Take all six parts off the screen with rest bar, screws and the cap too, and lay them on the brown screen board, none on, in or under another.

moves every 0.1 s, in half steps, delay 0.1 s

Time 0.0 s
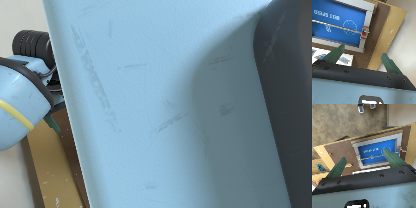C550 R524587324500600500416500445110e597552341 L447607327500600500416500445110e436561251

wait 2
L498500499 B500499500
L495500497 B500498500
L493500496 B500496500
L493500496 B500495500
L492500495 B500495500
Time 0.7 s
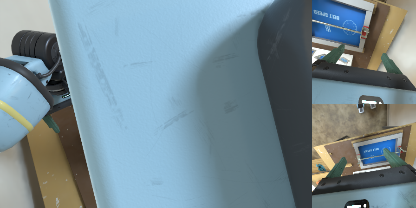C550 R525587325500600500416500445110e597552342 L447607327500600500416500445110e436561251

L490500494 B500494500
L486500491 B500492500
L486500491 B500491500
L486500491 B500491500
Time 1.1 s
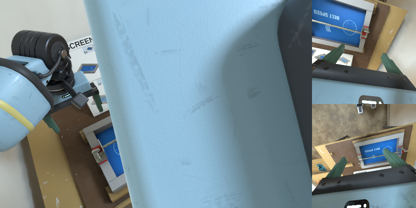C550 R527587326500600500416500445110e600552343 L447607327500600500416500445110e437561251

L483500489 B500490499
L479500484 B500489499
L481500486 B500488500
L480500487 B500487500
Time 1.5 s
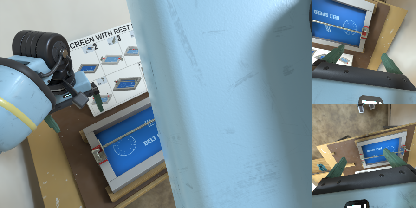C550 R531587329500600500416500445110e604552346 L447607327500600500416500445110e438561251

L478500486 B500486500
L476500485 B500485500
L475500484 B500485500
L475500484 B500485499
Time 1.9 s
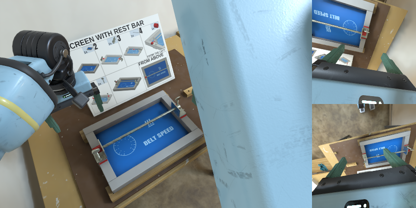C550 R536587332500600500416500445110e609552349 L447607327500600500416500445110e440561251

L473500483 B500484499
L473500483 B500484500
L473500483 B500483500
L473500483 B500483500
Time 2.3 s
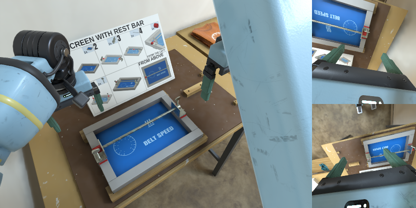C550 R542587336500600500416500445110e614552353 L447607327500600500416500445110e443562251

L471500482 B500483500
L471500482 B500483500
L470500481 B500483499
L471500482 B500483499
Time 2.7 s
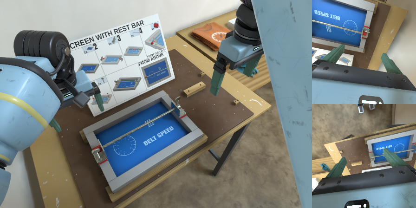C550 R548587340500600500416500445110e621552357 L448607327500600500416500445110e446562251

L474500481 B500483500
L472500480 B500483500
L471500482 B500483500
L473500483 B500483499
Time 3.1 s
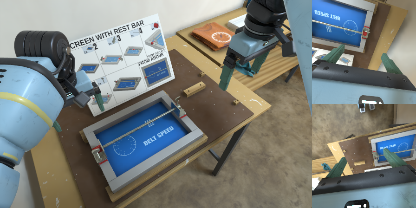C550 R554587344500600500416500446110e627552361 L448607327500600500416500446110e450563251

L473500483 B500483499
L475500484 B500484500
L475500484 B500485500
L475500484 B500486500
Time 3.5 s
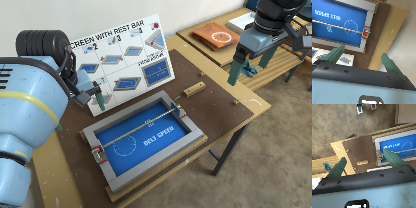C550 R561587348500600500416500446110e633552364 L448607328500600500416500446110e454563252

L475500484 B500486500
L476500485 B500486500
L480500487e496494488 B500487499
L481500488 B500488499
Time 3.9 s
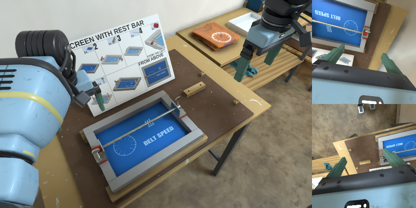C550 R566587351500600500416500446110e638552368 L448607328500600500416500446110e458564252

L481500488 B500489500
L481500488 B500490500
L485500490 B500491500
L486500491 B500492500
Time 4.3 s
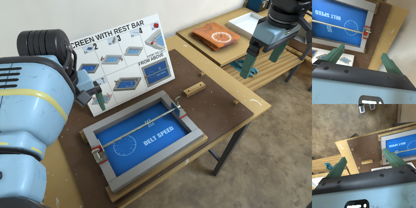C550 R570587354500600500416500446110e643552370 L448607328500600500416500446110e462563253

L488500493 B500493500
L490500494 B500494500
L490500494 B500495500
L492500495 B500496500
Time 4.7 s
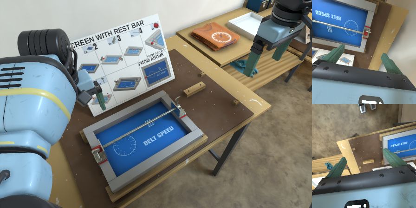C550 R573587356500600500416500446110e645552372 L449607328500600500416500446110e464563253

L495500497 B500497500
B500498500
L498500499
hold
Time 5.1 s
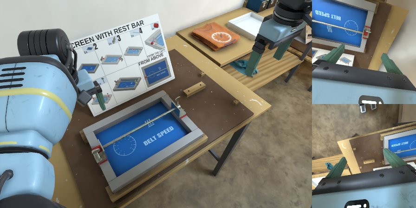C550 R574587356500600500416500446110e646552373 L449607328500600500416500446110e465563254

hold
hold
hold
R493506503500516500460 L500502500500494500460
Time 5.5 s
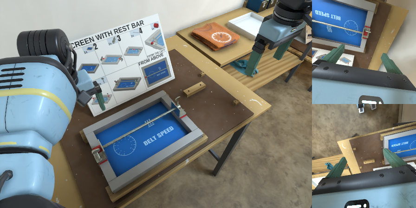C550 R574587356500600500416500446110e646552373 L448607328500600500416500446110e465563254

R486512503500532500460 L499506497500490500460
R483514504500540500460 L500508496500488500460
R483514504500540500460 L500508496500486500460
R483512504500540500460 L500508496500486500460
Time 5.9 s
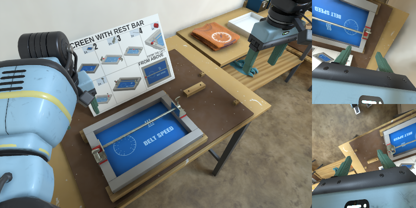C550 R571590357500600500406500467070e645552373 L449608328500600500420500440066e464564253

R485514502500538500465 L502510497500488500470
R485514505500538500500 L501508498500488500500
R483514504500540500500e489496498 L501508498500486500500
R482514503500540500500e488494497 L502506497500486500500
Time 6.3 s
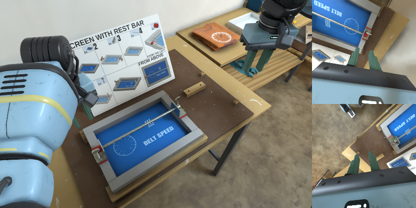C550 R568593358500600500400500495028e642553373 L449610327500600500427500432029e464565252

R482512503500538500500e488494497 L502508497500488500500
R483512504502538501500 L502506497500488500500
R485514505502538501500 L502508497498486499500
R487512506500538500500 L501504498500486500500
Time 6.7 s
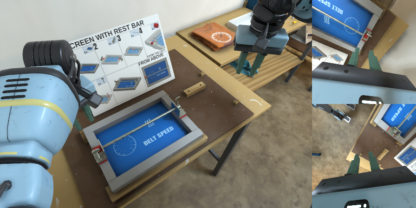C550 R564596358500600500403500524028e639551372 L449612326500600500434500425029e463565251

R485512505499540502500 L501508498500488500500
R483510504500540500500 L499508497500488500500
R483510504500538500500 L499508497500488500500
R485510505500538500500 L499506497500486500500
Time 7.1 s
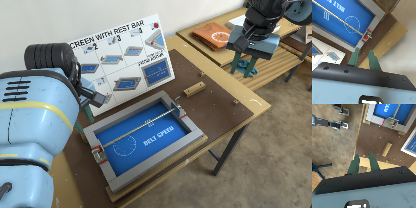C550 R561598359500600500414500552028e637552372 L449613326500600500441500419029e463566251

R487512506500538500500 L499506497500486500500
R485512505500538500500e489492495 L500506496500488500500
R485512505500540500500 L500508496500488500500
R485510502500540500500 L500508496500486500500
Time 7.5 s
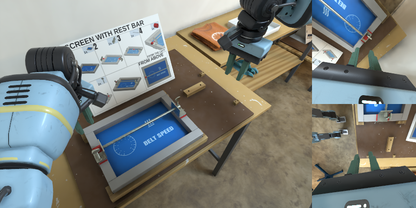C550 R557601361500600500433500574028e634551371 L449615325500600500449499414029e463567250

R485512502500538500500 L500508496500486500500
R483516504502538501500 L501508498500488500500
R484516507502538501500 L501508498500488500500
R486514508500538500500 L502508497500488500500
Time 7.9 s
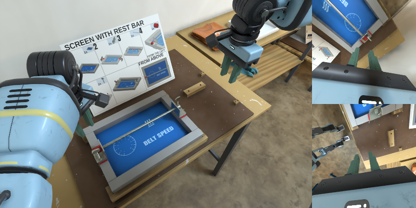C550 R554603361500600500457500590028e631551370 L449616324500600500458500409029e462567249

R487512506500540500500 L502508497500486500500
R486512503500540500500 L502506497500486500500
R486512503500538500500 L502506497500488500500
R483514504500538500500 L502508497500488500500
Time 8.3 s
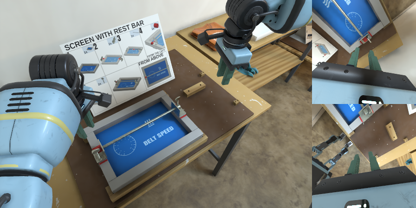C550 R551606363500600500486500599028e628551370 L450618324500600500468500405029e462568248

R482514505500538500500 L501508498500486500500
R482514505500538500500e485494493 L501506498500486500500
R483512504502540501500e490494494 L501506498500488500500
R485512502502540501500e487496494 L500506496500488500500
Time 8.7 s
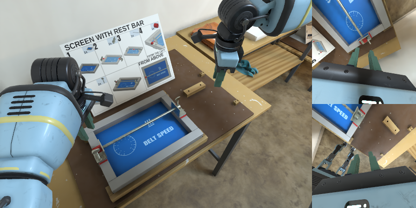C550 R547609364500600500515500599028e624551369 L450619323500600500477499403029e462569247

R485514502500538500500e486502496 L500506496500488500500
R483514504500538500500 L500508496500486500500
R483510504500538500500 L499504497500486500500
R483512504500540500500 L501508498500488500500e500496496
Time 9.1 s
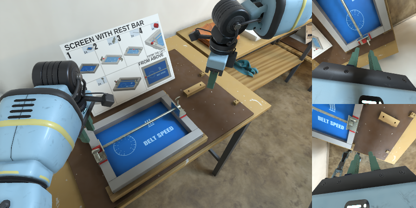C550 R544612364500600500543500590028e621551368 L450621322500600500487500401029e461569246

R482512505500540500500 L501508498500488500500
R483514504500538500500 L501506498501486498500
R486516503500538500500 L499510497501486498500
R486514503502538501500 L502508497500488500500
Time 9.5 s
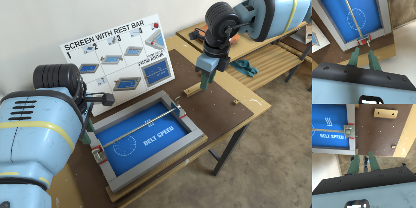C550 R540615365501600500567500574028e617552367 L450622322500600500497500400029e461569246

R485512505502538501500 L502506497500488500500
R485514505500540500500 L502508497500486500500
R485516505500540500500 L502508497500486500500
R485514505500538500500 L502506497500488500500
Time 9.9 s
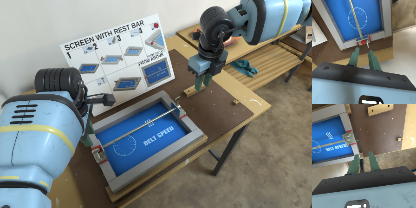C550 R537618366500600500586500551028e614553366 L451624321500600500506500400029e461570245

R483512504500538500500 L502506497500488500500
R483512501500538500500 L502508497500488500500
R483512501500538500500 L500508496500488500500
R483512504500540500500 L498508496500486500500
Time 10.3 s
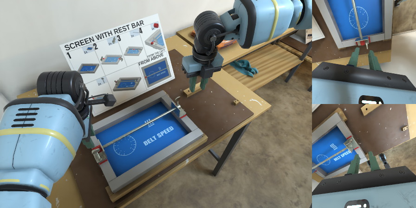C550 R534621367501600500597499524028e610554364 L451626320500600500515500401029e461570244

R483514504502540501500 L498508496500486500500
R485514505502538501500 L499508497500488500500
R485512505500538500500 L500506496500488500500
R483514504500538500500e481502488 L500506496500486500500
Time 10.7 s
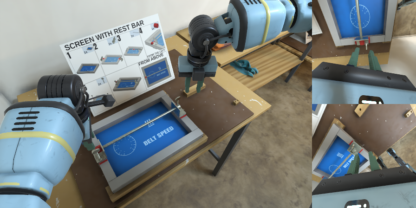C550 R530623367500600500600500495028e607555362 L451627320500600500525500403029e460571243

R483514504500538500500 L499508497500486500500
R483512504499540502500 L501508498500488500500
R484512507500540500500 L501508498500488500500
R482512505500538500500 L502506497500486500500
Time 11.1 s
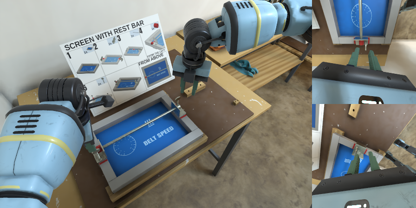C550 R527626368500600500594500466028e603557360 L451629319500600500535500406029e460572243

R483512504500538500500 L500504496500486500500
R483512504500538500500 L502506497500488500500
R484512507500538500500 L504508498500488500500
R482514505500540500500 L502508497500488500500
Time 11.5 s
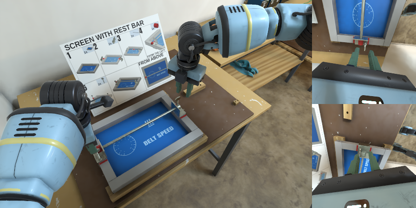C550 R523629369500600500580500440028e598559358 L452630318500600500544500410029e460572242

R482514505502540501500 L501506498500488500500
R485514505502538501500 L501506498500486500500
R488512504500536500500 L502506497500488500500
R491508504500522500500 L501504498500492500500
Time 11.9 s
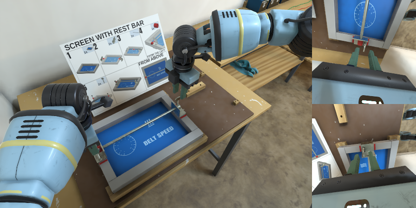C550 R520632371500600500560500420028e594562356 L452632318500600500552500415029e460573241

R497502501500508500500
L500500500
hold
R499500502
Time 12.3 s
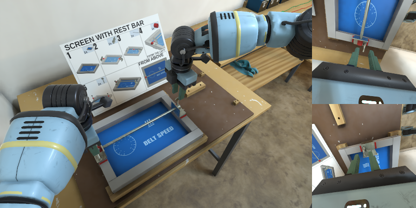C550 R519632371500600500554500416028e593563355 L452632318500600500554500416029e460573241

R499504502 L500506500
R500510500 L500512500
R500516500 L500516500
R500516500 L499518502
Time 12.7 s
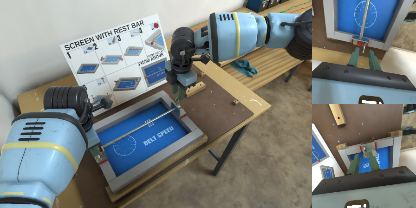C550 R519634371500600500554500416028e593563355 L452634318500600500554500416029e460573241

R500516500 L499520502
R500516500 L498520499
R501516498 L498518499
R501512498 L500514500
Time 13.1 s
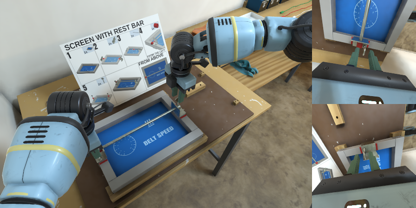C550 R519637371500600500554500416028e592565355 L452638318500600500554500416029e460575241

Le501494503
L500502500
hold
R500500500
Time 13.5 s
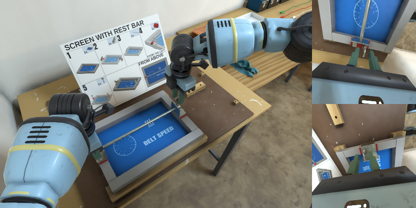C550 R519638371500600500554500416028e592566355 L452639318500600500554500416029e460575242

R500500500500500500472 L501502498500500500472
hold
L500500500
hold
hold
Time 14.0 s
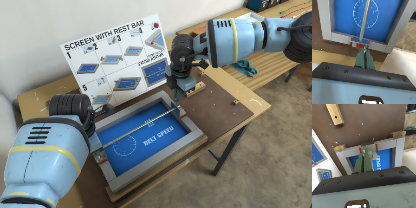C550 R519638371500600500554500416003e593566355 L452639318500600500554500416005e460575241

hold
hold
hold
hold
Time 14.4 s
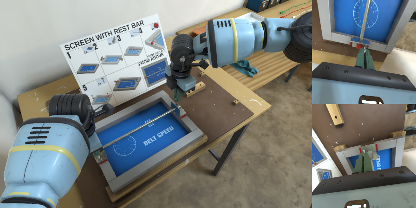C550 R519638371500600500554500416003e593566355 L452639318500600500554500416004e460575241

hold
hold
R500500500500460500500 L500498500500472500500
R500502500500422500500 L499498502500444500500
